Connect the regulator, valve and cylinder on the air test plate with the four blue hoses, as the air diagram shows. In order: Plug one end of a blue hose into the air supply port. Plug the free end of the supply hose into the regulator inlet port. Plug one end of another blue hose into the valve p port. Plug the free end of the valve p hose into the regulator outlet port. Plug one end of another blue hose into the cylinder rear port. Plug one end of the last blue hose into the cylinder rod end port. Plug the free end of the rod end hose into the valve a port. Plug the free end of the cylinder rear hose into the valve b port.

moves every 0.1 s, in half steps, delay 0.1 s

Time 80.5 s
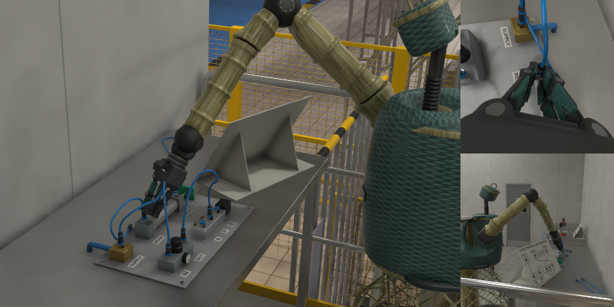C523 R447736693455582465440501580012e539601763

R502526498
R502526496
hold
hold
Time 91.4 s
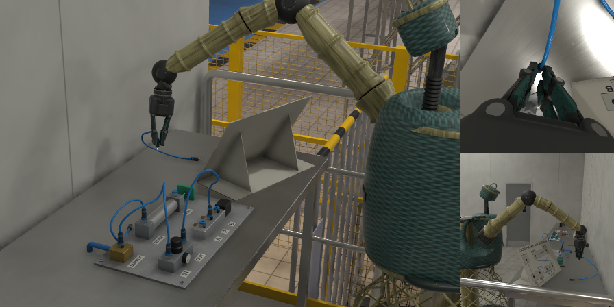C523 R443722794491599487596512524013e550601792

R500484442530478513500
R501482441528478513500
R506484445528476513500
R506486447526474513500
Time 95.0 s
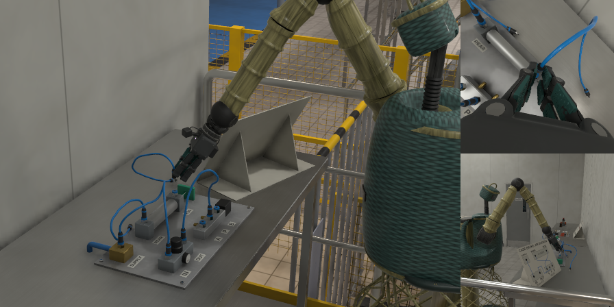C523 R467725734444583493487500599013e565577733

R504532502498500504500
R502534502
R500528498
R500520500
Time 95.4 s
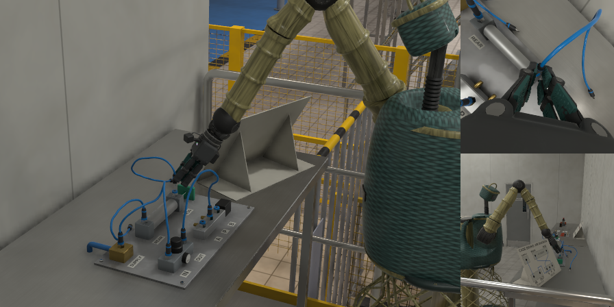C523 R467731735443582492487500599013e561581724

R502516502
R500512500
R500510498
hold
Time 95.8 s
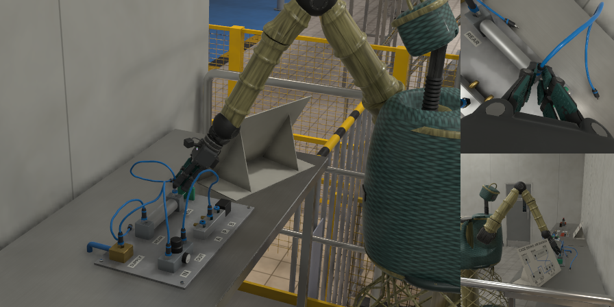C523 R468734735442581492487500599013e559583721

hold
hold
R498510500500500496500
R498514498
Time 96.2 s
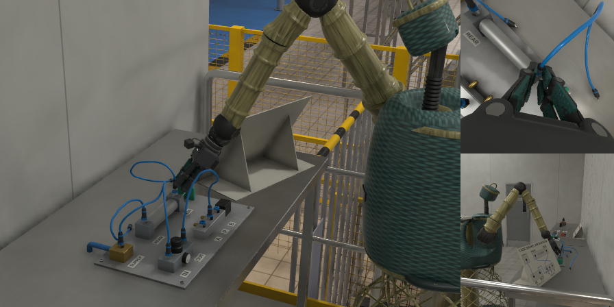C523 R468734735442581493487500599013e558583721

R498516498499498494500
R498516498
R500520500501500494500
R500526498
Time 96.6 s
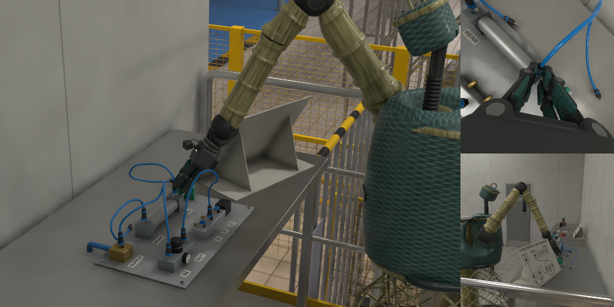C523 R467735735443582492486500599013e557583723

R500528498
R498528498
hold
hold
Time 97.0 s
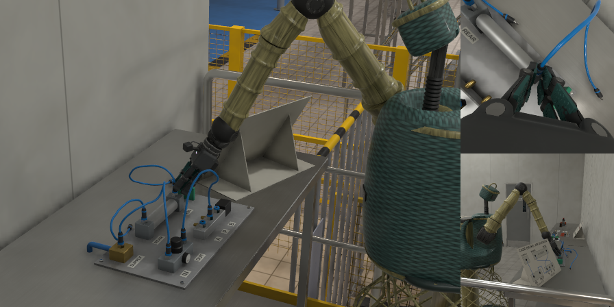C523 R467737735443582493487500599013e556585721

R498520500499500494500
hold
hold
R498512500
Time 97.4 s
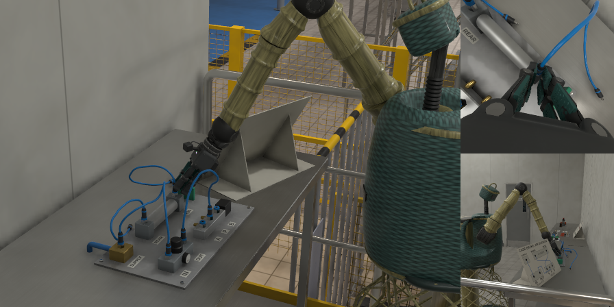C523 R467737735443582492487500599013e556585722

R498506498
R500502500
R500498500
hold
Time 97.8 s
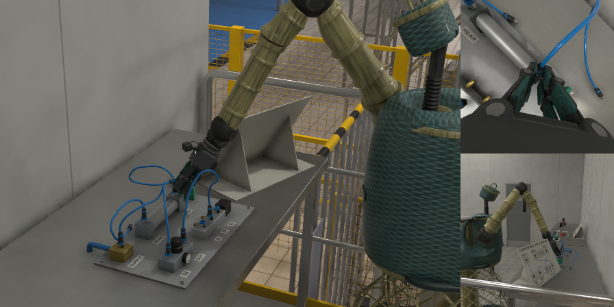C523 R467736735445583492487500599013e557584726

hold
R500498500500500500513
hold
hold
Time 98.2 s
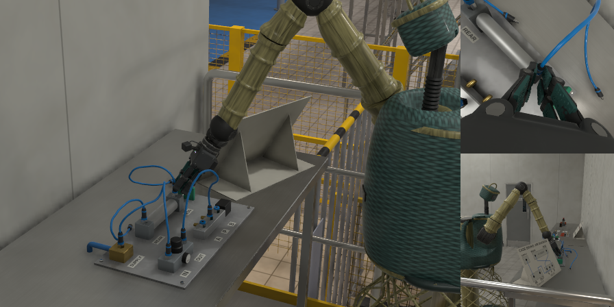C523 R467736735446584492487500599017e557583727

hold
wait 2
R500500498
R502496500
R514478502
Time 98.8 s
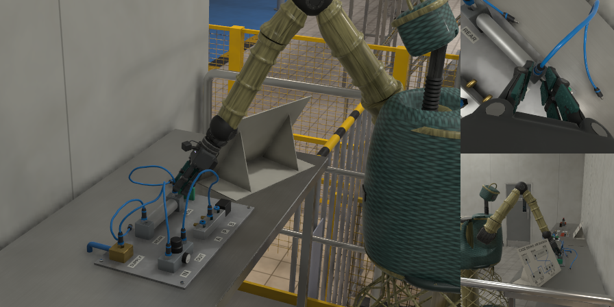C523 R467736735446584492487500599026e557583727

R529456505502498498500
R535444504511496489500
R533444504522492479500
R525446505525490475500
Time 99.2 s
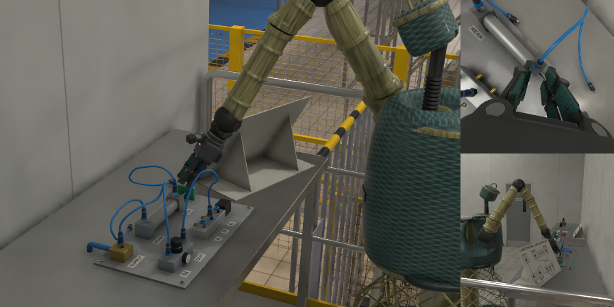C523 R473727735450587496485496599026e568575741

R519448504525492473500
R514448502525492471500
R511452505525492469500
R498464516525492469500
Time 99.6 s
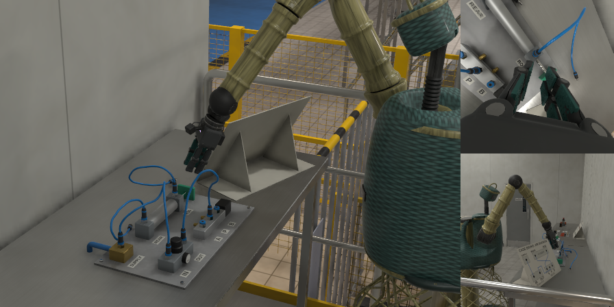C523 R477716737468594511476481595026e572574763

R485476532525494469500
R480486538524494467500
R480492540522494467500
R478492539522494467500
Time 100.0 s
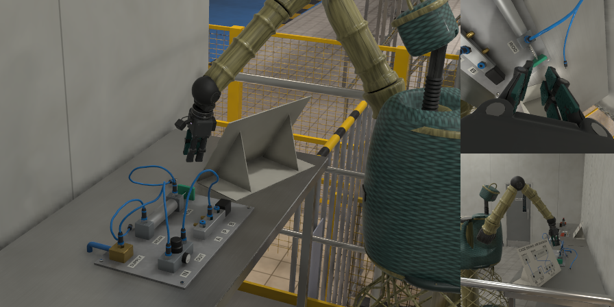C523 R474711744489596527466471589026e565580766

R478494539522496467500e450528463
R476496541522496467500e447530458
R475496543521496468500
R475498547518496466500
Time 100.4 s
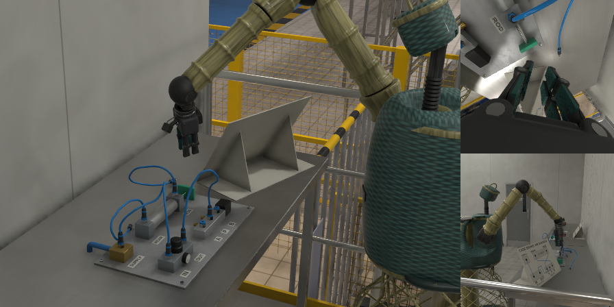C523 R470709753510590541455467583026e554586760

R476500551518496466500
R472502555518496464500
R470506558514496464511
R469518564510494463500e436570505
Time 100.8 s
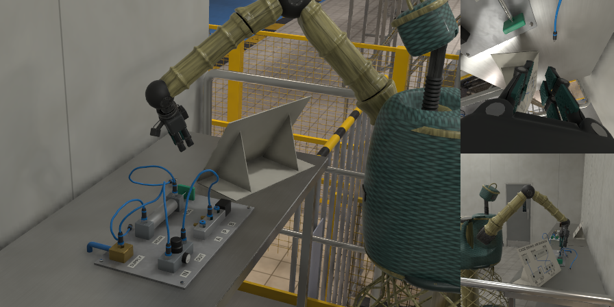C523 R464709764531579552445471578026e541597758

R468534572508492463521e435578513
R470556572502490466500e434586519
R473574561496488468512e438588523
R479590547491486473500e446586524
